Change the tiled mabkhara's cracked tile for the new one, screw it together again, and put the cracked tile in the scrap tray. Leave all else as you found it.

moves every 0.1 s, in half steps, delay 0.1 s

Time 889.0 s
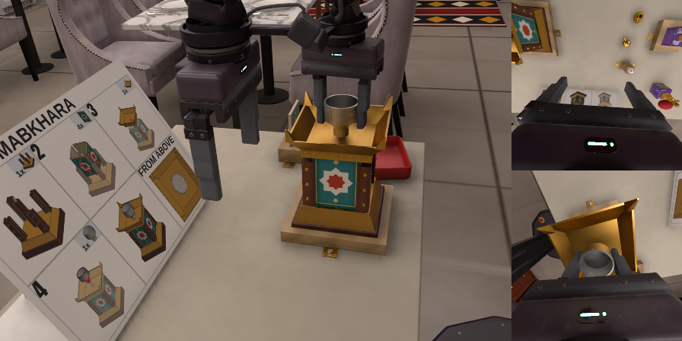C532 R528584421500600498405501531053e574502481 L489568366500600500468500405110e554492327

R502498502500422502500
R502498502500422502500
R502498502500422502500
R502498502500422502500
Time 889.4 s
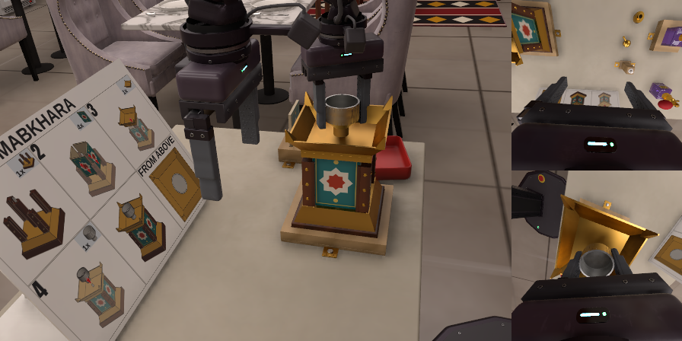C532 R528584421501600498402501479053e576500479 L489568366500600500468500405110e554492327

R502498502500422502500
R502498502500422502500
R502498502500422502500
R502498502500422502500
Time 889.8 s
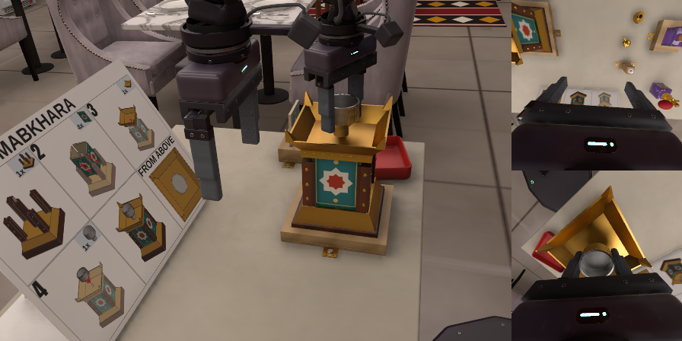C532 R528584421502600499437501423053e579494475 L489568366500600500468500405110e554492327

R502498500500430502500
R502498502500460502500
R502498502500486502500
hold
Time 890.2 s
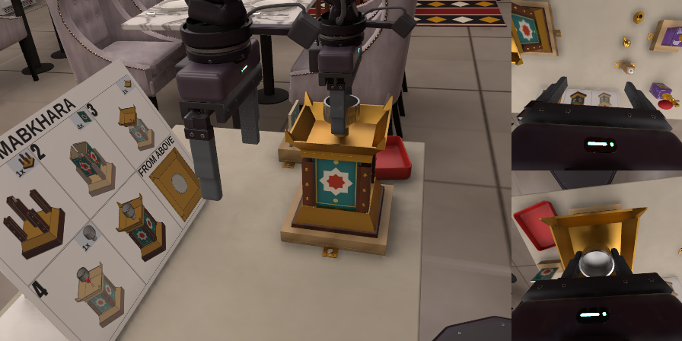C532 R528584421502600500472501404053e581492473 L489568366500600500468500405110e554492327

hold
R502498502500500500500
hold
hold
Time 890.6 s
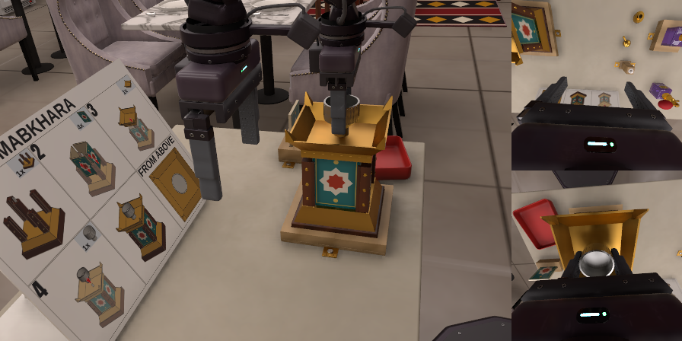C532 R528584421502600500474501404053e582491472 L489568366500600500468500405110e554492327

hold
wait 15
R502498502500500500515e503496492
hold
hold
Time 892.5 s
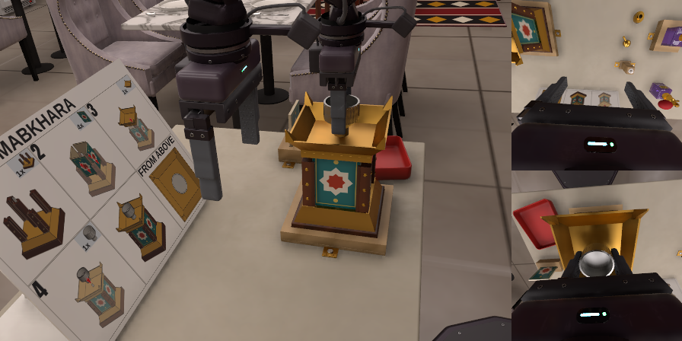C532 R528584421502600500473501404053e583490471 L489568366500600500468500405110e554492327

hold
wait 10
R504500502500500500493
hold
hold
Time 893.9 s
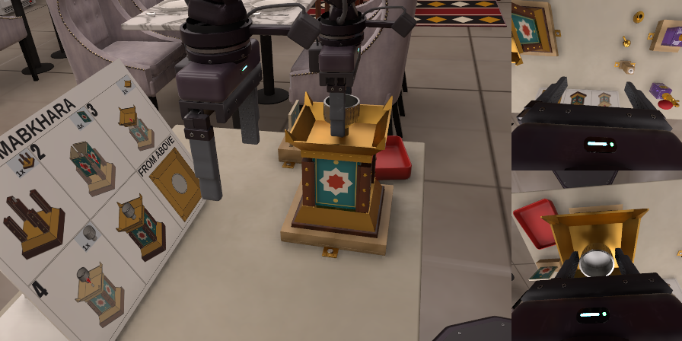C532 R528584421502600500474501404068e583490471 L489568366500600500468500405110e554492327

hold
R502498502500500502493
R502498502500500502493
R502498500500500500493
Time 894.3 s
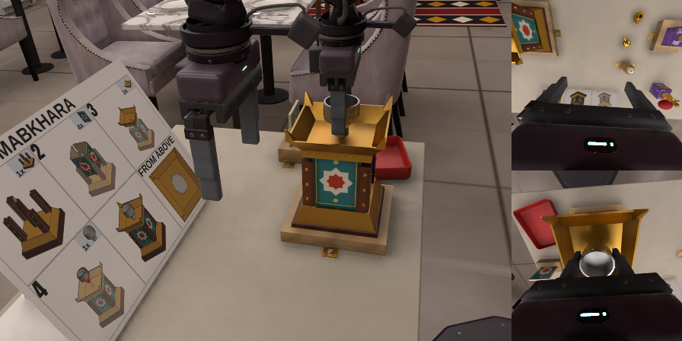C532 R528584421501600500473501404057e583490471 L489568366500600500468500405110e554492327

R504498502500500500493
hold
hold
R502498502500500500493
